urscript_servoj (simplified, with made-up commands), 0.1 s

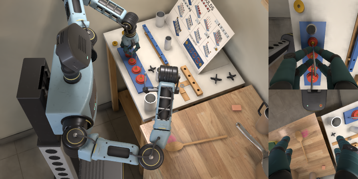R joints 85 17 -66 100 89 -114 -9, 411 -18 251, 0 0 -100, 0 100 0, 112, tips 19 -66 131, 19 66 131, -19 66 131, -19 -66 131. L joints 63 113 -83 136 -96 70 46, 273 408 78, 0 0 -100, 93 36 0, 1, tips 19 8 131, 19 -9 131, -19 -6 131, -19 7 131. Torso joints 756. Base. Camera 271 -752 1550, 1 53 -85, 100 -1 0
right: servoj([1.4807, 0.2930, -1.1433, 1.7391, 1.5482, -1.9817, -0.1490])
right: rq_move(0)
right: set_thumb([0.019, -0.066, 0.131])
right: set_index([0.019, 0.066, 0.131])
right: set_middle([-0.019, 0.066, 0.131])
right: set_ring([-0.019, -0.066, 0.131])
left: servoj([1.0974, 1.9731, -1.4406, 2.3742, -1.6726, 1.2231, 0.8035])
left: rq_move(254)
left: set_thumb([0.019, 0.008, 0.131])
left: set_index([0.019, -0.009, 0.131])
left: set_middle([-0.019, -0.006, 0.131])
left: set_ring([-0.019, 0.007, 0.131])
set_torso([0.756])
set_base([0.000, 0.000, 0.0000])

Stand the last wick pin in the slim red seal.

left: servoj([1.0979, 1.9752, -1.4404, 2.3731, -1.6708, 1.2227, 0.8003])
left: rq_move(255)
left: set_thumb([0.019, 0.006, 0.130])
left: set_index([0.019, -0.008, 0.131])
left: set_middle([-0.019, -0.005, 0.131])
left: set_ring([-0.019, 0.006, 0.131])
set_base([0.000, 0.000, -0.0005])
